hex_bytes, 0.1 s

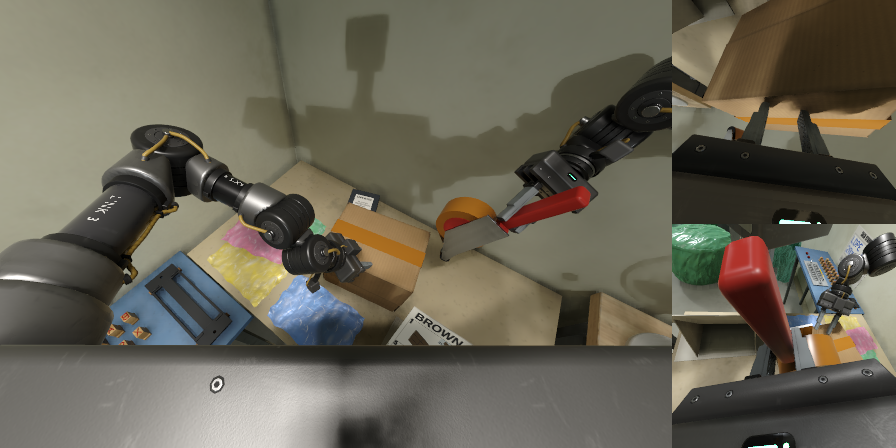R 328 342 238, -68 52 -51, -72 -40 56, 22. L 69 541 257, 59 74 33, -49 1 87, 40. Base. Head 0 56. Camera 784, 0 83 56, 100 0 0

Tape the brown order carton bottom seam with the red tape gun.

81578C7A37A06AE78FFEE800800800800800800A22800800800800800
